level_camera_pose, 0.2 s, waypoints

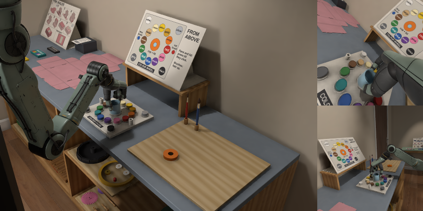R -193 762 1288, 1 100 3, 45 -3 89, 29, tips 19 23 149, 20 89 150, 8 54 76, -14 52 68. Base. Camera 831, 1 51 86, 100 -2 0
R452691572501600503545497589029t500500500i500500500m500500500r500500500 B500500500

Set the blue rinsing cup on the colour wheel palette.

R452690572501600503545497589030t500499500i500501500r500499500
